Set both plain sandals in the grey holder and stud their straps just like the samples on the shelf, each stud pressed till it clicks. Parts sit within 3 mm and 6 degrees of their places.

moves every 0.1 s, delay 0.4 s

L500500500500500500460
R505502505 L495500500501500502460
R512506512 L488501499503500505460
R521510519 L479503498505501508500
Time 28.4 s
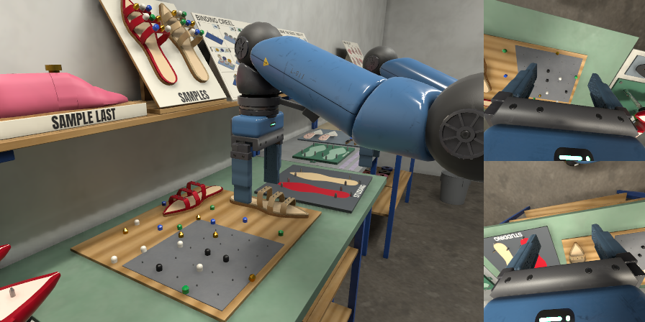C516 R578559451500600500448500414094e628524393 L506553386500600500448500414094e553514325

R530513525 L471505497506501511500
R536515527 L466506496507500513460
R540517527 L463506496509500514461
R543519524 L462505496509501514500
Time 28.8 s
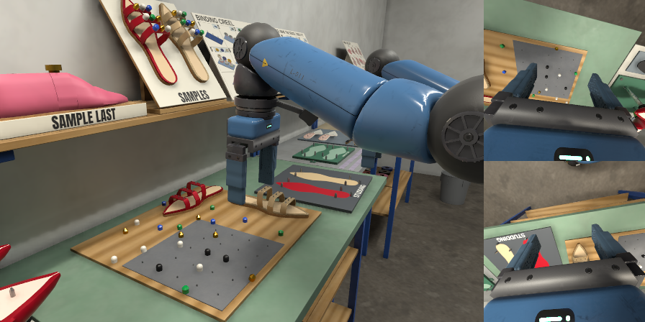C516 R585562457500600500448500414094e629524393 L499555386491599505448500415074e554515324

R544519521 L462504497509501515500
R545520517 L462504497509501515500
R545520514 L462504496509501515500
R545521510 L464502496509501514500
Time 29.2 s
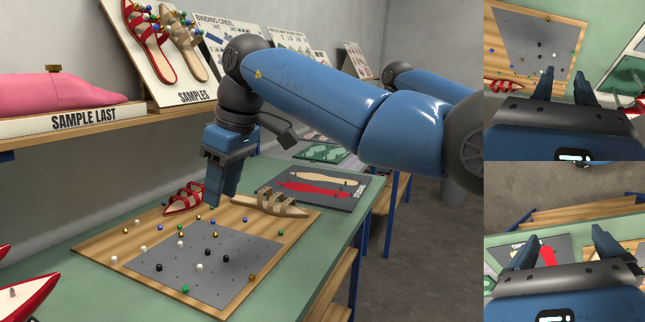C516 R600569467499600500448499414094e631524395 L485557385474595516447500415028e554517318

R545523507 L468502496508501512500
R545525503 L475502497506500510500
R545526500 L481501497505500508500
R545526498 L489500499
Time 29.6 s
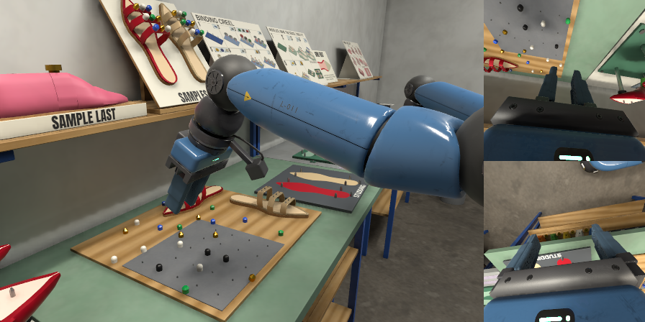C516 R620578473499600500448499414094e634524395 L468558383455585529446500416028e554518314

R544526496 L496500499501500502500
R541527492
R539528488
R537530484
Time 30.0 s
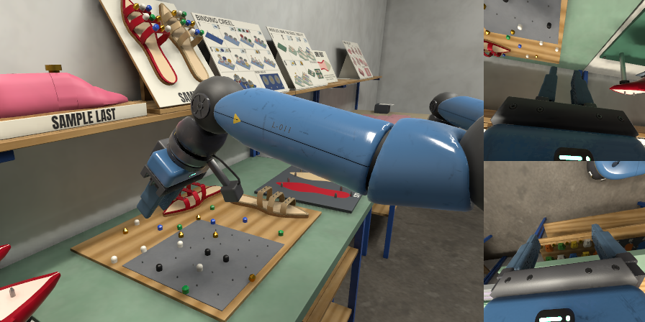C516 R642591473499600500448499414094e636524394 L459559382446577535446500416028e553519312

R537532481
R534532478
R530531476
R523526477
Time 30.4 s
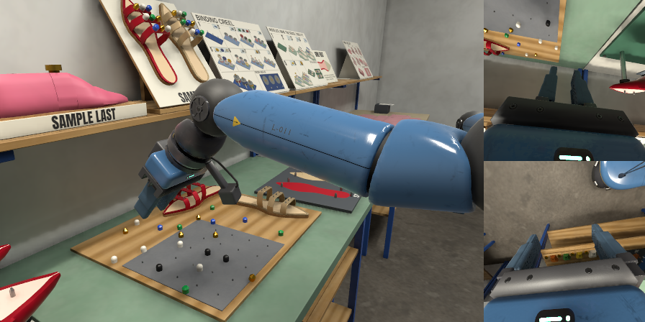C516 R659604468499600500448499414094e638524394 L459559382446576535446500416028e554519312

R517520480
R510513487
R504505494
R501501499
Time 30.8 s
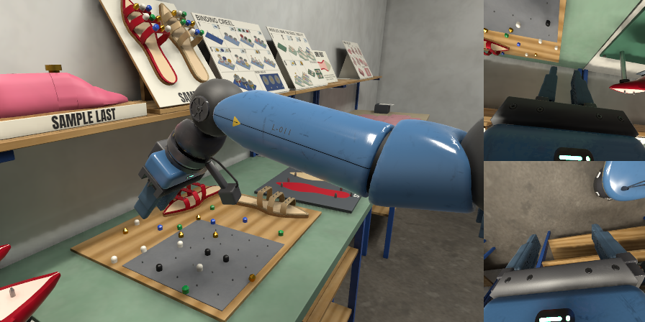C516 R670616459499600500448500414094e640524393 L459559382446576535446500416028e554519312

hold
hold
B501497500
B505489500
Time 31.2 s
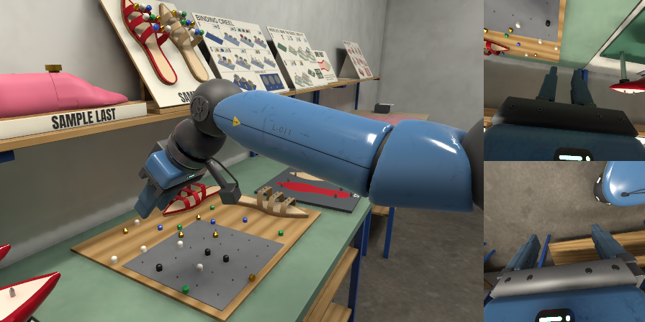C516 R673619455500600500448500414094e640524392 L459559382446576535446500416028e554519312

B511479499
B516468499
B519459499
B523452498
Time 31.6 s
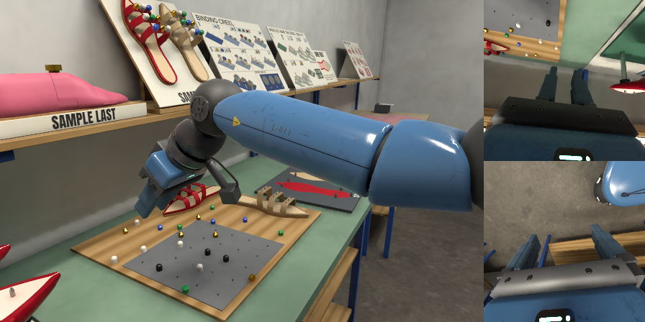C516 R673619457500600500448500414094e640524394 L460559383446576535446500416028e554519314

B526447498
B527444498
B528442498
R500499499 B528443498
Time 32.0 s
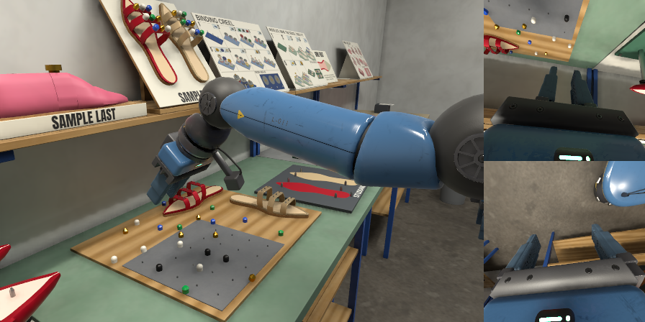C516 R675619476500600500448500415094e642524413 L461559404446576535445500416028e556519333

B526446499
B523451498
B521457498
B517465499
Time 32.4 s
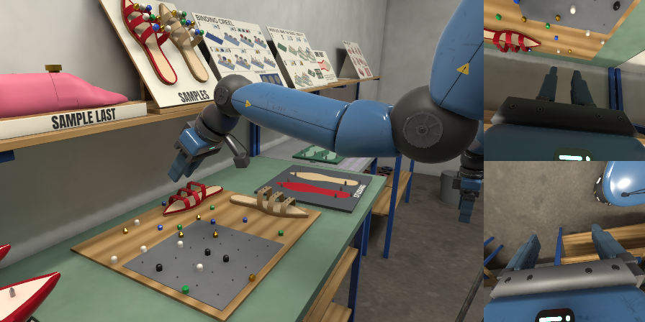C516 R679619507500600500448500415094e645524441 L465559436446576535445500417028e558519362

B512474500
B507485499
hold
B501499500
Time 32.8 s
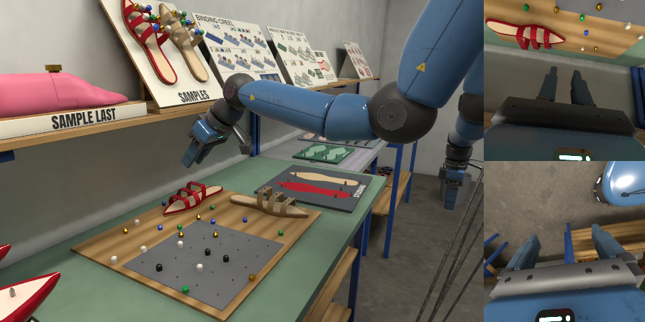C516 R682620527500600500447500415094e648524462 L467559457446577535444499417028e560519383

B501499501
B501497500
B501496500
B502495500
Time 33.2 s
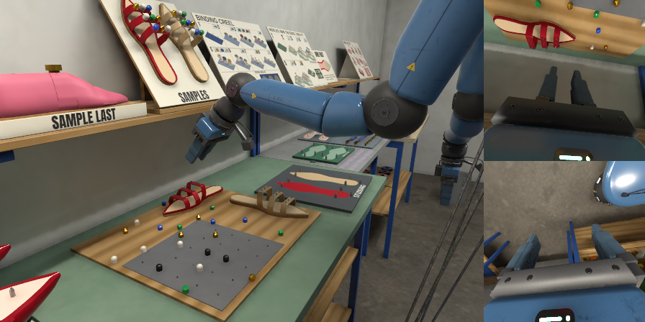C516 R682619529500600500447500415094e648524466 L468559459446577535444499417028e561519388

B503495500
B503494499
B503494500
B503493500
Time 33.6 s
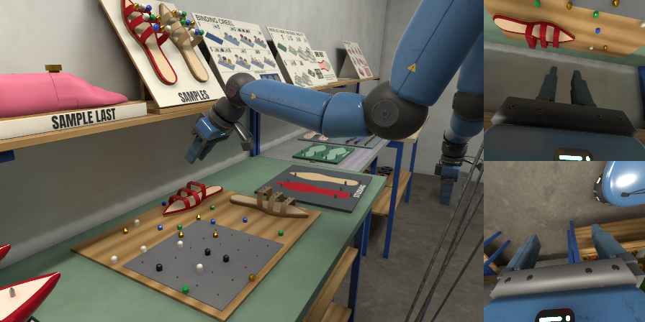C516 R682619531500600500447500415094e648524468 L468559461446576536444500417028e561519389

B504493500
B504492499
B504491499
L500500501 B505490500
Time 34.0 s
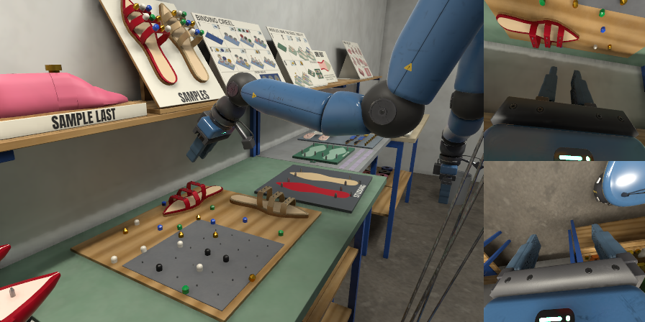C516 R682619534500600500447500415094e649524471 L468559464446576536444500417028e561519392

B505491500
B505491500
B504491500
B504490500
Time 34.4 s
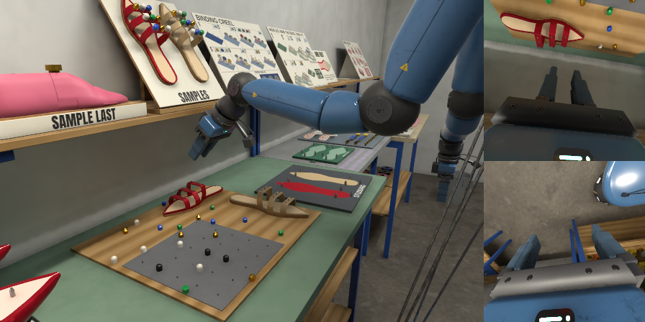C516 R683619538500600500447500415094e649524475 L469559468446576536444500417028e562519397

B504490499
B505491499
B505491500
B504491500
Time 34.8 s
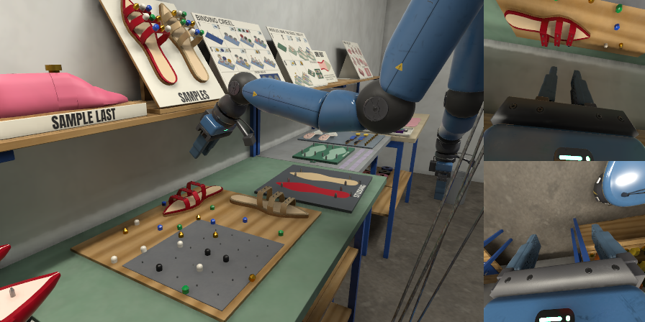C516 R683619542500600500447500415094e650524480 L469559473446576536444500417028e562519401

B504492500
B504493500
B503493500
B503494499
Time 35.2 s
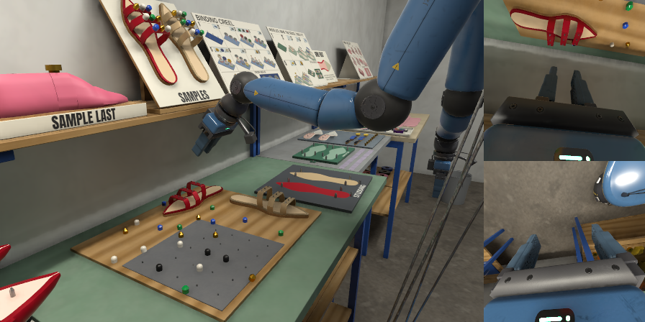C516 R684619547500600500447500415094e650524484 L470559478446577536444500417028e563519406

B503495499
B502495500
B501496500
B502497500
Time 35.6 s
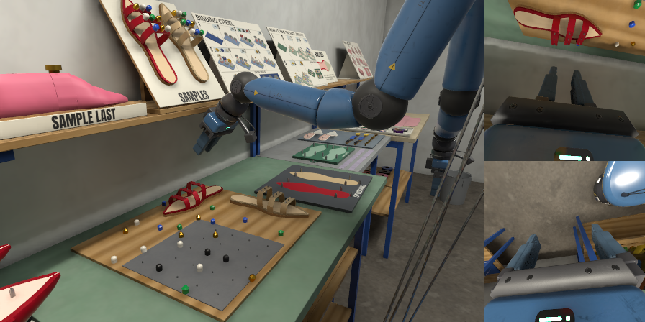C516 R685619550500600500447500415094e651524487 L470559481446576536444500417028e563519409

hold
B500499500
hold
B501499500
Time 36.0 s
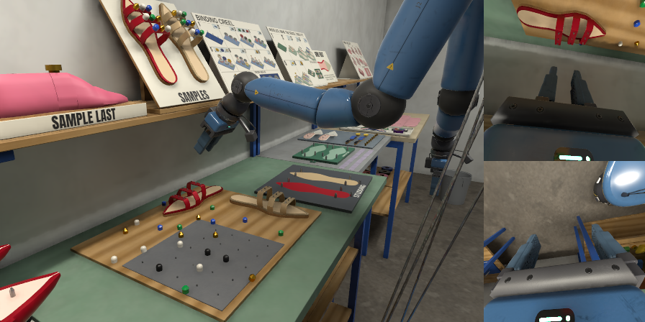C516 R685619552500600500447500415094e651524489 L470559483446576536444500417028e563519411

B501498500
B501497500
B501497500
B502496500
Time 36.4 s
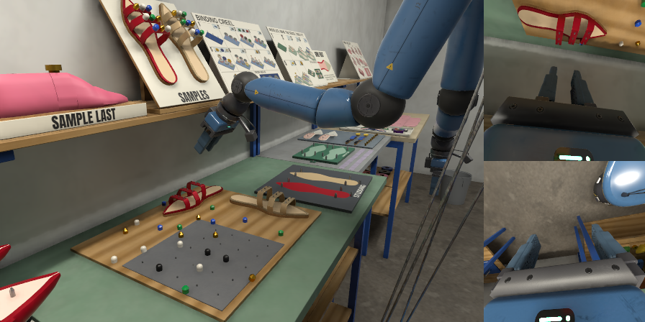C516 R685619552500600500447500415094e651524490 L470559484446576536444500417028e563519411

B502496500
B502496500
B502496500
B502496500
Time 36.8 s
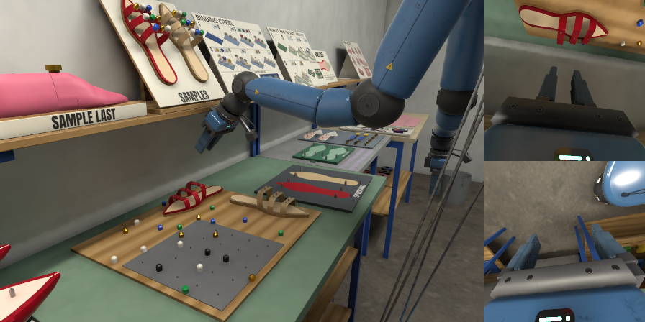C516 R685619554500600500447500415094e651524491 L471559485446576536444500417028e564519413

B502496500
B502496500
hold
B501499500
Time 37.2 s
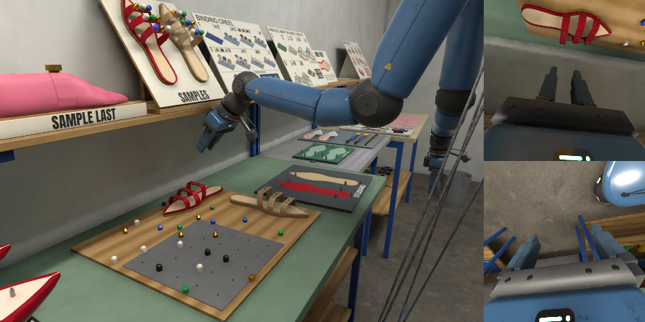C516 R685619556500600500447500415094e651524493 L471559487446576536444500417028e564519415

hold
hold
hold
hold
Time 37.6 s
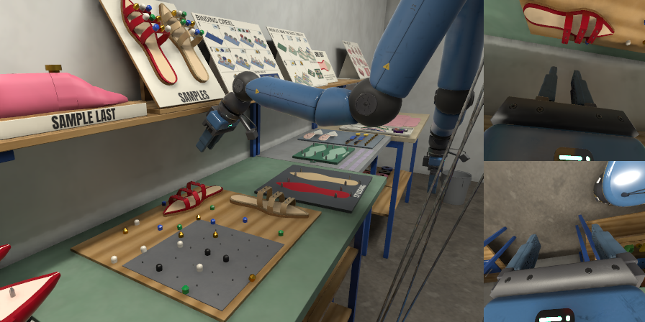C516 R686619557500600500447500415094e652524494 L471559489446577536444499417028e564519416

hold
hold
hold
hold
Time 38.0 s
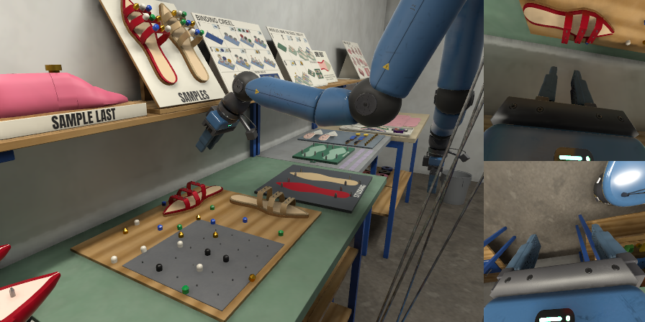C516 R685619557500600500447500415094e651524494 L471559488446576536444500417028e564519416

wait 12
R500501500 L500501500
R500506500e500506500 L500506500e500506500
R500513500e500514500 L500513500e500514500
R500520500e500520500 L500520500e500520500
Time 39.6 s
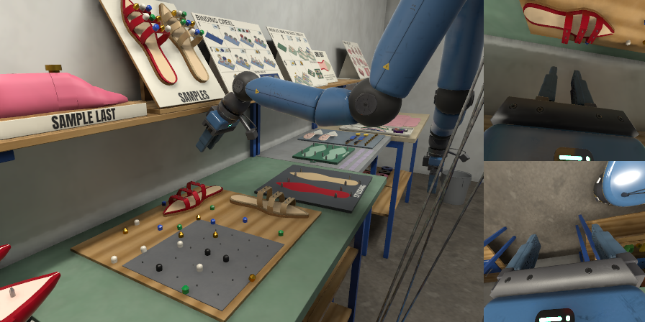C516 R685619557500600500447500415094e651524495 L471559488446576536444500417028e564519416

R500525500e501521502 L500525500e500521500
R500525500e501521502 L500525500e500521500
R500522500e500520501 L500522500e500521500
R500519500e500520500 L500519500e500520500
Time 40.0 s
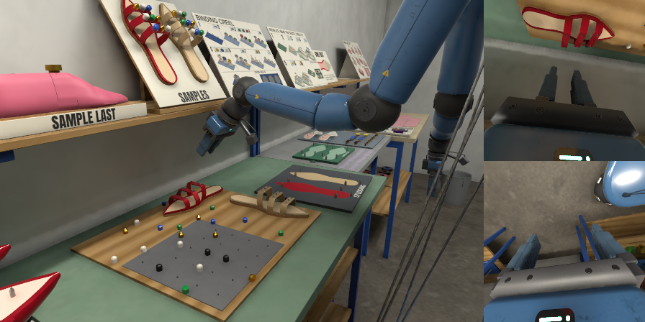C516 R685625557500600500447500415094e652530495 L471565488447576536444500417028e564524416

R500518500e500520500 L500518499e500520500
R500519500e500520500 L500519499e500520500
R500520500e500520500 L500520500e500520500
R500516500e499520498 L500517500e500520500
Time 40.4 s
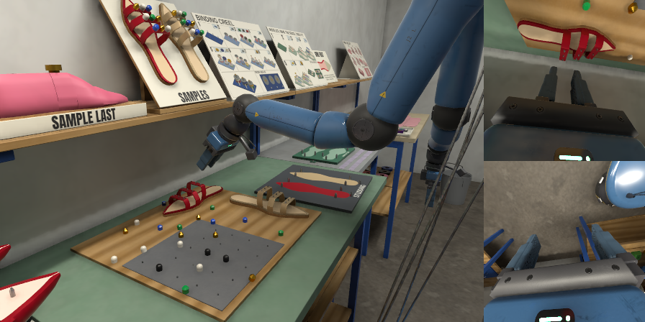C516 R685636557500600500447500415094e652539495 L471576489446576536444500417028e564533416

R501509500e498517497 L500509500e500517500
hold
hold
hold
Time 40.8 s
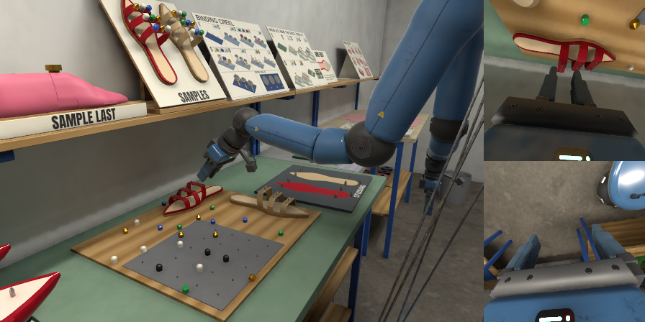C516 R685643557500600500447500415094e652547495 L471584488446576536444500417028e564542416

hold
hold
L494500506
L487499512
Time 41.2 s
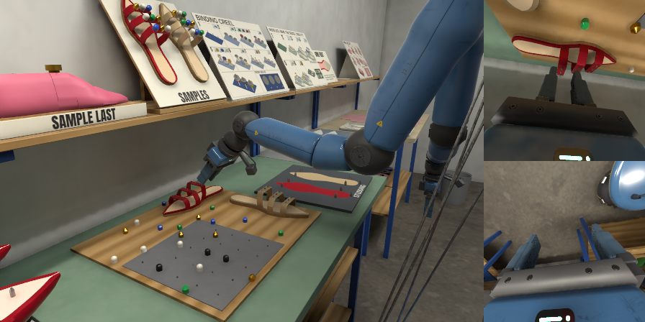C516 R686644557500600500447500415094e651550494 L471584488446576536444500417028e564544416

L483497515
L482498516
L485500513
L490501508
R500500500 L496501503
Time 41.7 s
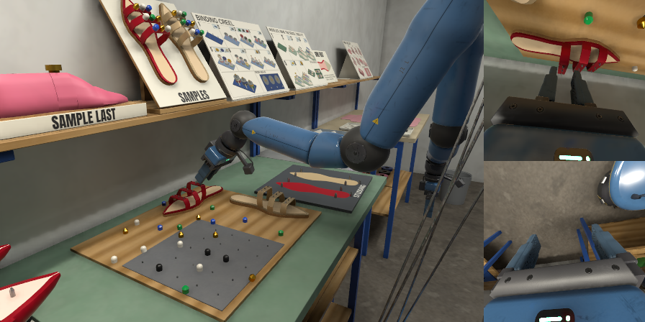C516 R686644557500600500447500415094e651550494 L466584493446576536444500417028e559541420

L499500500501501500500
hold
L500499500500500500500
hold
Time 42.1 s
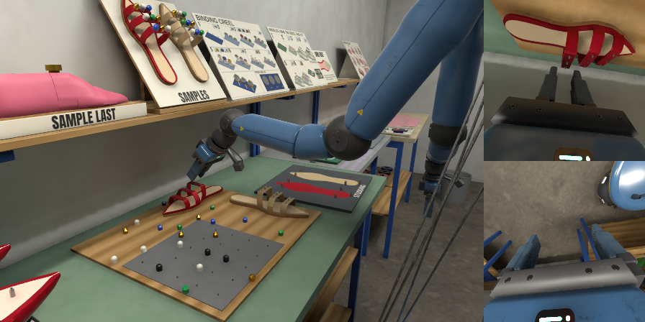C516 R686644557500600500447500415094e651550494 L461584497447577536444499417028e554538424

hold
L499510500
L499518500
L499520500
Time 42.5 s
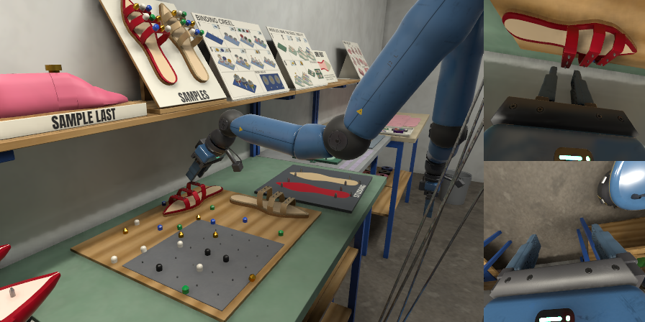C516 R686644557500600500447500415094e651550495 L461584497447576537443500418028e554538424

L499516500
L500510500
hold
hold
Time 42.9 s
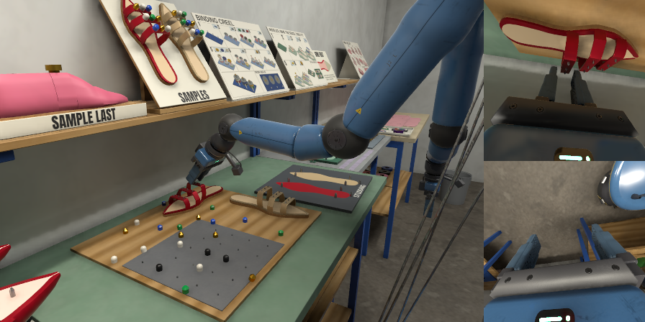C516 R686644557500600500447500415094e651550495 L461589497447576536443500418028e553537425

hold
L500499500500500500472
hold
L500500500
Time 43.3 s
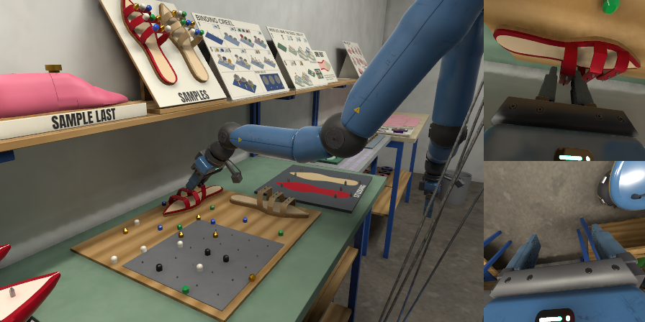C516 R686644557500600500447500415094e651550495 L461593497447576537443500418028e553537425

hold
L501499500
L506490501
L512482502500501500500
L523484505500505500500
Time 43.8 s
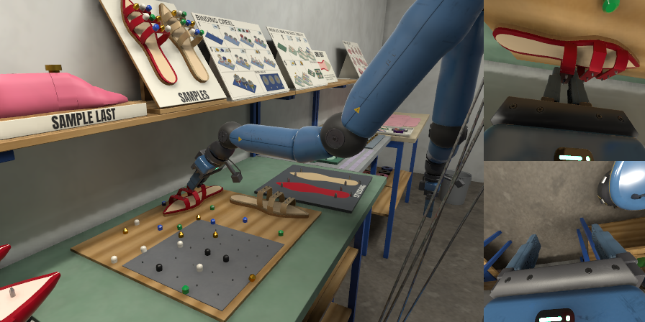C516 R686644557500600500447500415094e651550495 L461592497447576537443500418018e553537425

L533490508500509500500
L538495511500513500500
L539498511500517500500
L540500510500519500500
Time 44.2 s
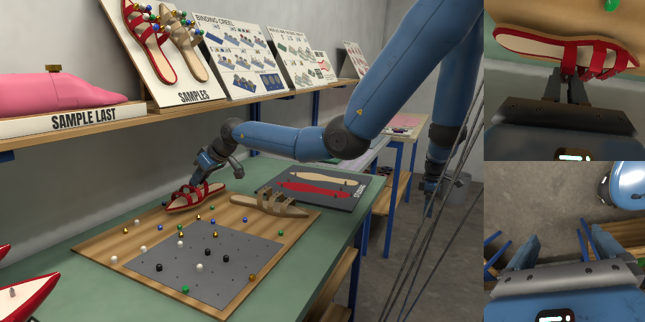C516 R685644557500600500447500415094e651550495 L466587498448577538441500419017e557539423

L540499509501519500500
L540499509501518500500
L540498509500518500500
L540498510500519500500
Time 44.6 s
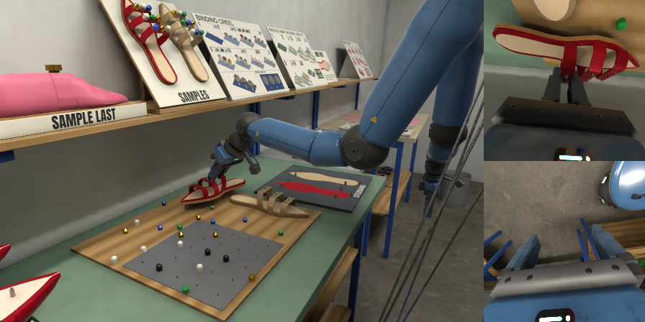C516 R686644557500600500447500415094e651550495 L481586502457577547426500433017e565544418

L540498510500519500500
L541499509500519500500
L541498509500518500500
L541498509500518500500
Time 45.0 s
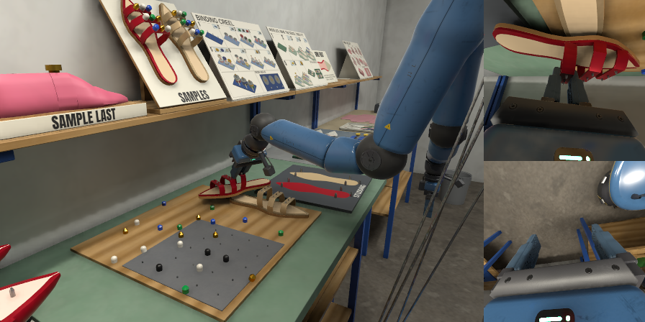C516 R686644557500600500447500415094e651550495 L501586507474577559409500459017e571546414

L540498508500518500500
L540498508500519499500
L540498508500519499500
L540499508500518500500
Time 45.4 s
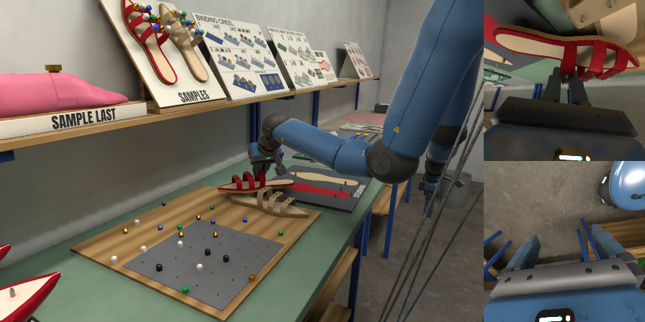C516 R686644557500600500447500415094e651550495 L519585511491577564401500486017e576547412

L540499507500518500500
L539499507500519500500
L538499507500518500500
L536499506500517499500
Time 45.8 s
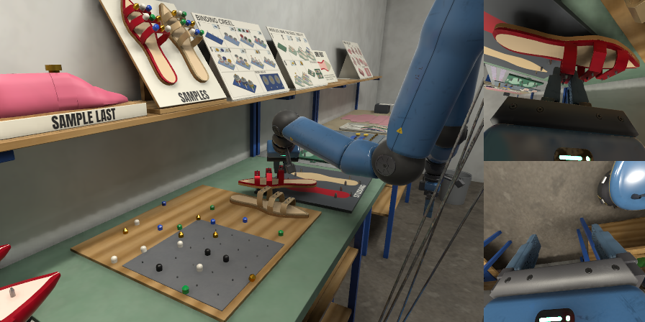C516 R686644557500600500447500415094e651550495 L535585514507577564401500511017e578548412

L532500505500515499500
L523502504500510500500
L514503503501506500500
L506502501
